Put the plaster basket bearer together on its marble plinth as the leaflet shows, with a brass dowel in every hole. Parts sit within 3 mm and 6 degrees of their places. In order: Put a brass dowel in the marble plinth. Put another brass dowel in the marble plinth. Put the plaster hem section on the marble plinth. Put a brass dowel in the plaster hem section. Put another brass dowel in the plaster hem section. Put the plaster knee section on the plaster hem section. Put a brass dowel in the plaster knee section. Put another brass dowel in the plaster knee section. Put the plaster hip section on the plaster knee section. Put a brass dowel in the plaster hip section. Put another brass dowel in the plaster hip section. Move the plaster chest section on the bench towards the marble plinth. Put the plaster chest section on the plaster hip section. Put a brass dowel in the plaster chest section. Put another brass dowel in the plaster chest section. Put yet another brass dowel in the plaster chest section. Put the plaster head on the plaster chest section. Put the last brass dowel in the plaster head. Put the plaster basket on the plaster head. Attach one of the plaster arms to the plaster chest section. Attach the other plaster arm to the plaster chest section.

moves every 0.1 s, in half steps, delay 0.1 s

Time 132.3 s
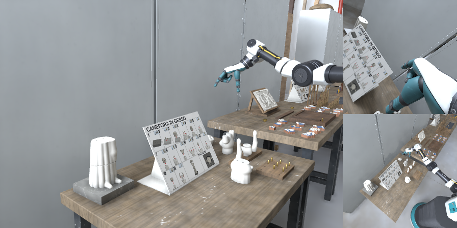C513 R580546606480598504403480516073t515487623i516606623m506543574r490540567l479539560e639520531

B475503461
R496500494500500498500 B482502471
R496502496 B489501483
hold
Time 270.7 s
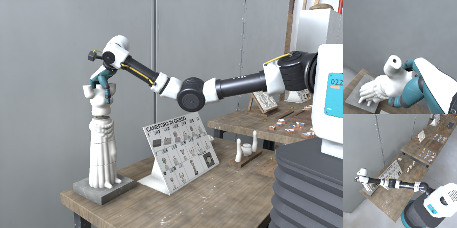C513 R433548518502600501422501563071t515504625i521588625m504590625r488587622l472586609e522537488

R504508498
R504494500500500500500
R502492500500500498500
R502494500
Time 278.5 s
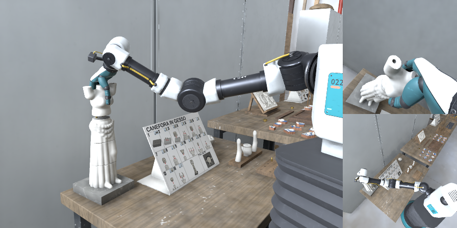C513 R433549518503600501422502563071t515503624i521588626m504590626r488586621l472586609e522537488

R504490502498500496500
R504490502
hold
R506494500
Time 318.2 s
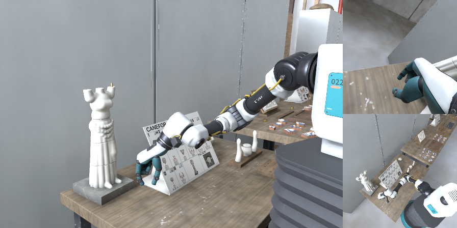C513 R483610469500600500400500492013t515527624i515566626m507544574r490540566l478539559e570565523

B488501480
B481502470
B474503460
B468504451
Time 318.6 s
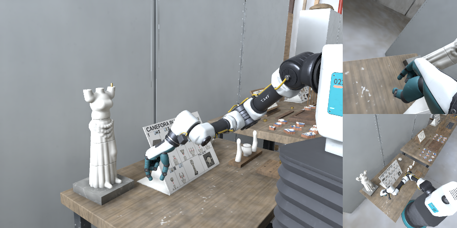C513 R492611482500600500400500499013t515527624i515566626m507544574r490540566l478539559e580565529

B463505442
B459506435
B456507430
B453507426
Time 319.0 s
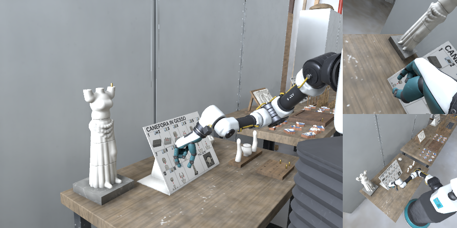C513 R516610507500600500401500515013t515527624i515566626m507544574r490540566l478539559e613565540

B452507423
B450508421
B451508422
B452507424
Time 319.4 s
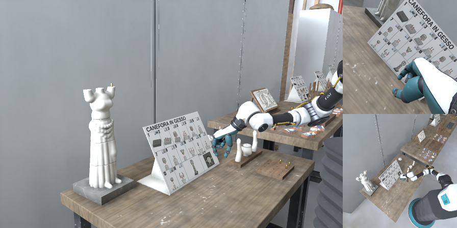C513 R563610540500600500408500540013t515527624i515566626m507544574r490540566l478539559e660565547

B454507426
B457507431
B461506438
B464505444
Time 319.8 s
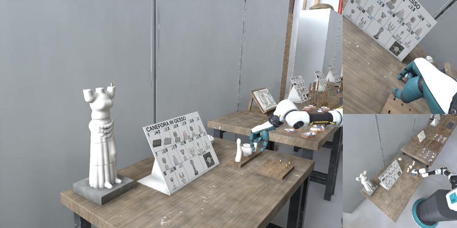C513 R609610558499600500419500559013t515527624i515566626m507544574r490540566l478539559e705565543

R496498498500500498500 B470504453
R494500500 B476503461
B482502471
B489501482
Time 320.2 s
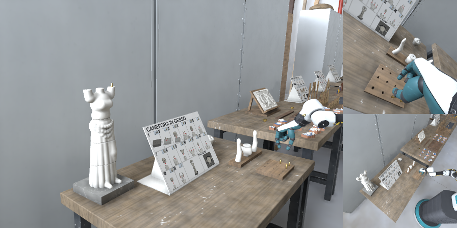C513 R638610563500600500428500569013t515527624i515566626m507544574r490540566l478539559e733566534

B495501492
hold
hold
hold
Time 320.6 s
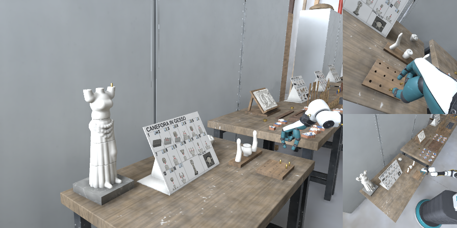C513 R643610564500600500430500571013t515527624i515566626m507544574r490540566l478539559e740566531

hold
R504514506500498500500
R505532514500494500500
R507552522500492500500
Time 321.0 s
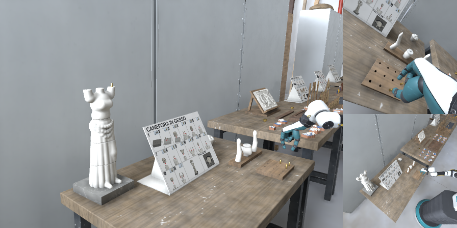C513 R643611564500600500429500571013t515527624i515566626m507544574r490540566l478539559e740566532

R508560527500490500500
R512562529500490500500
R514556527502490500500
R511554517
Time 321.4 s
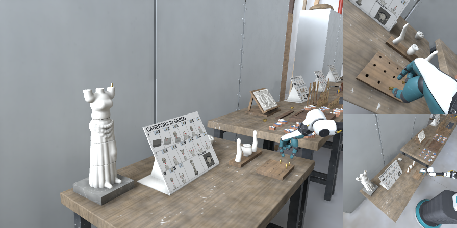C513 R645623570501600499425501566013t515527624i515566626m507544574r490540566l478539559e740569528

R506554506500496502500
R500548500
R498536498
R498518498
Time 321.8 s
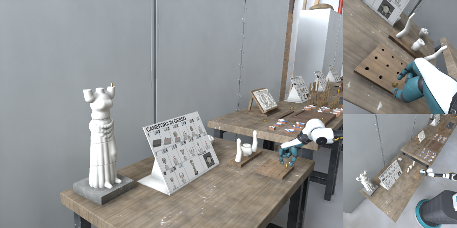C513 R646636572500600499422500563013t515527624i515566626m507544574r490540566l478539559e738575523

hold
hold
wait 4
R502498498
hold
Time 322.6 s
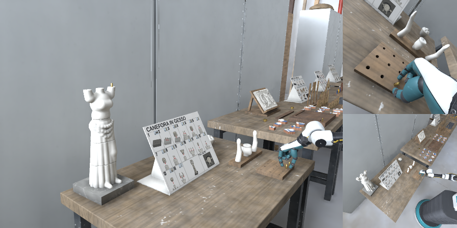C513 R646637572500600499422500563013t515527624i515566626m507544574r490540566l478539559e737577522

R500496498
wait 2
R498498500t500505500i500493500
hold
Rt500505500i501492499
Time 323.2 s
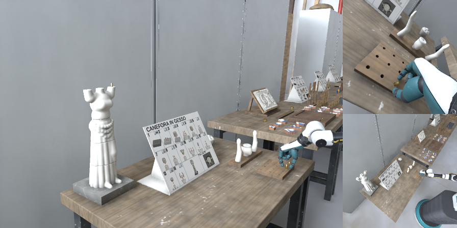C513 R646637572500600500422500563012t515528624i515565626m507544574r490540566l478539559e737577522

Rt500505500i501492499
Rt500504500
Rt500504500i500495500
Rt500501500i500499500
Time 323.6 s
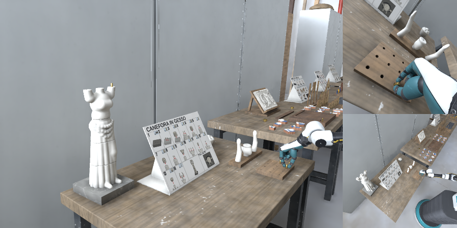C513 R646638572500600499422500563002t515534624i516556625m507544574r490540566l478539559e737577522

Rt501505498i501495498
Rt501509497i502491496m500500497r500500497l501500497
Rt501510496i502490496
Rt501510497m500500497r500500497
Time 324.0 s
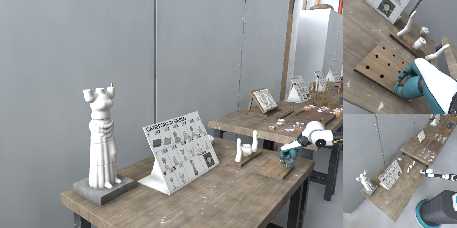C513 R646638572500600499422500563000t515535624i516554625m507544573r490540565l478539559e737577522

R498496498m500500497r500500497l501501497
Rm500500497
R498488498m500500497r500500497
R500472498m500500497r500500497l500500498
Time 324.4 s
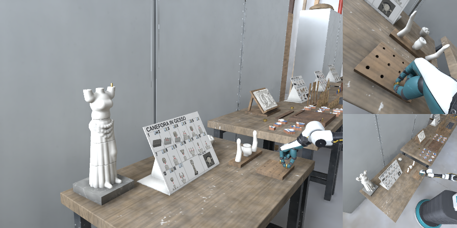C513 R646637572500600499422500563000t515536624i517554625m507544569r490540561l479540555e737577522

R498456496
R493444490500504498500m500500497r500501497l500500498
R487434477500508498500
R482420465500510498500m500500497l500501499
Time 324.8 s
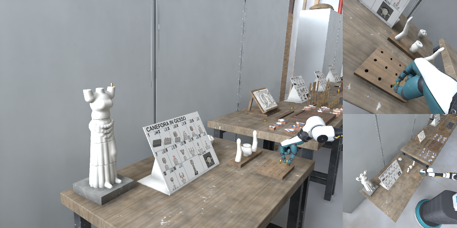C513 R645630572500600500423500564000t515536624i517554625m507544566r491540558l479540553e739573525

R482418461500512500500
R484424465500512500500m500501498r499501499l500501499
R491448475500508500500
R495472488
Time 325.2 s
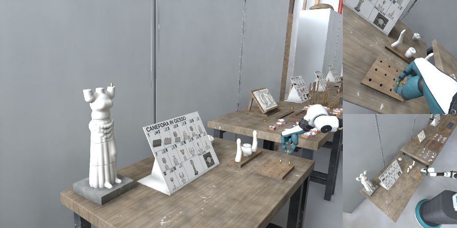C513 R642615565500600500429500570000t515536624i517554625m507545563r490541557l479541551e739569529

Rr500502499l500501500
hold
R498498498
hold
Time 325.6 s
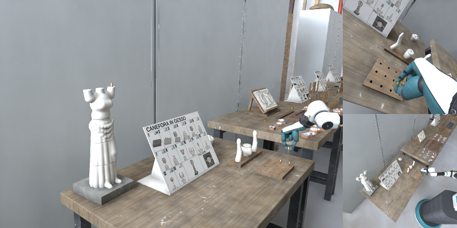C513 R642612563500600500430500571000t515536624i517554625m507545562r490543556l478542551e739568530

B503500504
B509501513
B516501523
B523501531
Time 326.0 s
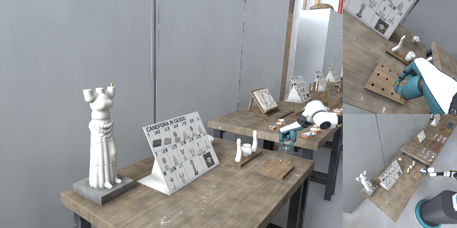C513 R637611562500600500428500569000t515536624i517554625m507545562r490543556l478542551e735568531

B529502540
B535503548
B539504554
B543504559
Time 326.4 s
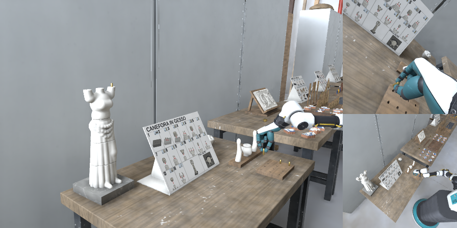C513 R606612556500600500419500559000t515536624i517554625m507545562r490543556l478542551e710569537

B546504565
B549505569
B551506571
B553506574
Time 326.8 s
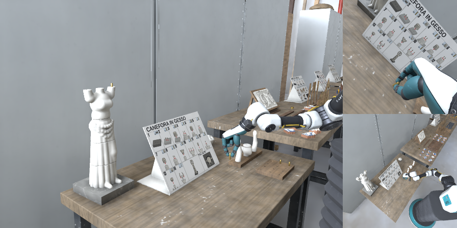C513 R568612541500600500410500544000t515536624i517554625m507545562r490543556l478542551e670569541

B552506573
B552505572
B550505570
B548505566
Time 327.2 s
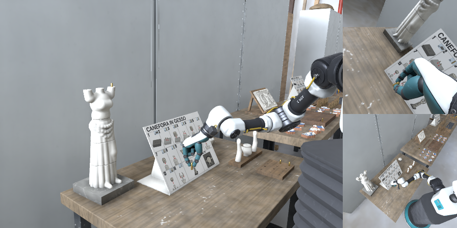C513 R518612509500600500402500521000t515536624i517554625m507545562r490543556l478542551e623569535

B544504561
B539504555
B534503549
B529502540
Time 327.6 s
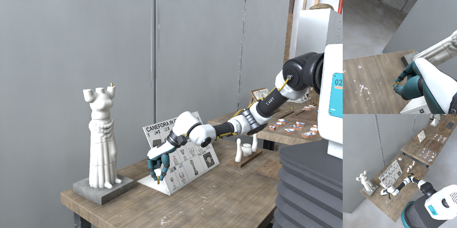C513 R488612478501600500400501503000t515536624i517554625m507545562r490543556l478542551e585568522

B523502532
B517501523
B510500514
hold
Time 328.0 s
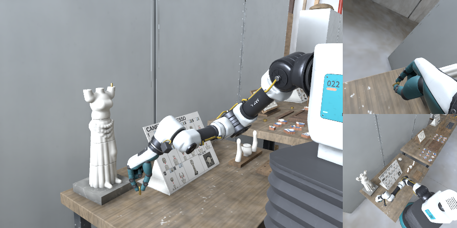C513 R476612461500600500400500494000t515536624i517554625m507545562r490543556l478542551e566568513

hold
hold
hold
hold
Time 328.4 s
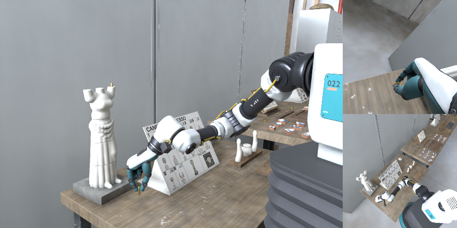C513 R476612461500600500400500493000t515536624i517554625m507545562r490543556l478542551e564568512

R496496498
R482480505502504498500t502509498
R463458512504510498500
R443432521506516496500
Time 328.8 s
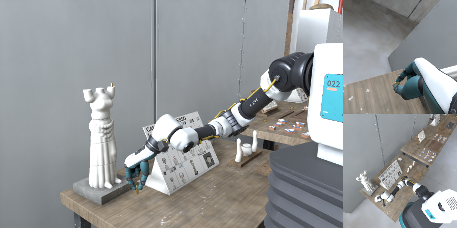C513 R473609462501600501400501495000t515536624i517554625m507545562r490543556l478542551e563568512

R432414528508520496500
R430400534508520496500
R433392540506522496500
R437388546506522498500
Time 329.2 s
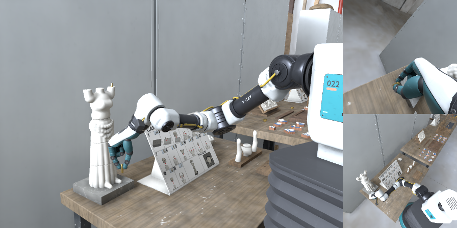C513 R459592468504600505400504509000t516536624i517554625m507545562r490543556l478542551e550565507

R441386551506522498500
R447386553504522498500
R451384555502522498500
R458382558502520500500
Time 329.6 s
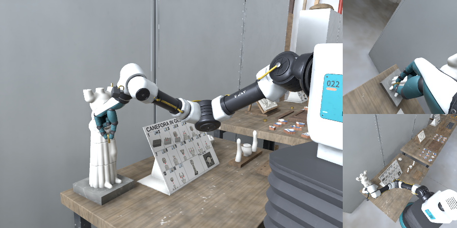C513 R447569479507600507403505525000t516536625i517554625m507545562r490543556l478542551e535559499

R466380558500520502500
R472382562500518502500
R476384569498518504500
R477390581498518506500
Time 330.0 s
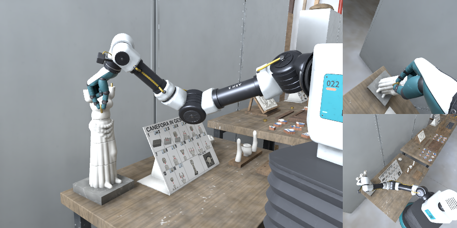C513 R440548490507600505407505536000t516536625i517554625m507545562r490543556l478542551e522548489

R479400587498516508500
R478416595498512508500
R480434595497508510500
R485462583500506508500
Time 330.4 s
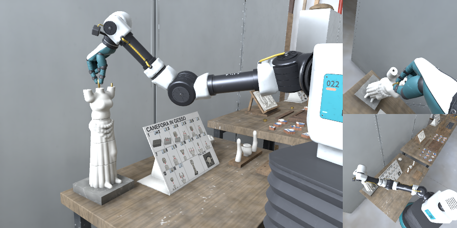C513 R434527510504600500412503547000t516536625i517554625m507545562r490543556l478542551e514531484

R492486566502504506500
R498510538502502504500
R501524516
R502520504
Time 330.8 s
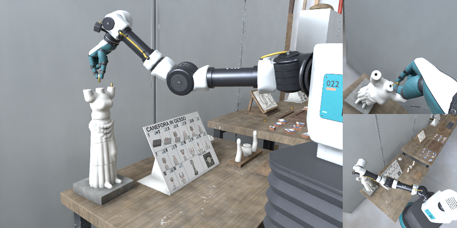C513 R432526521501600499413501549000t516536625i517554625m507545562r490543556l478542551e513523485

hold
hold
hold
Rt500509497
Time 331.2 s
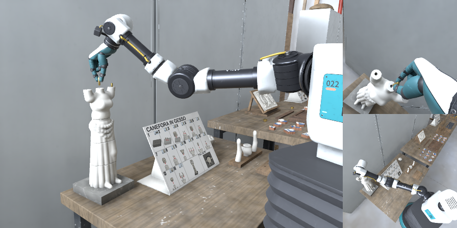C513 R432528522500600500413500549000t516536625i517554625m507545562r490543556l478542551e514525487

hold
R506498498
hold
hold
